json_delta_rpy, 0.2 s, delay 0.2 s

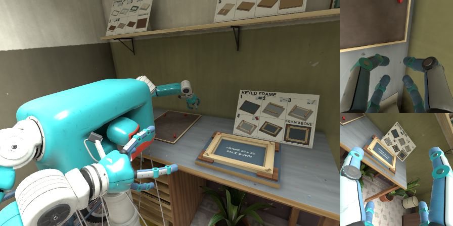R 329 -109 356, 19 95 -24, 98 -17 7, 126, tips 0 -73 123, 72 0 123, 0 72 123, -72 0 123. L 62 770 141, 4 56 -83, -74 58 35, 36, tips 0 25 123, 25 0 123, 0 -25 123, -25 0 123. Base. Camera 568 -379 620, -50 78 -39, 86 51 -8

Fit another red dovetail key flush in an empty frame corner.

{"left": {"position": {"x": -28.0, "y": 19.9, "z": -19.5}, "rotation": {"roll": -10.3, "pitch": 0.6, "yaw": -0.1}}}
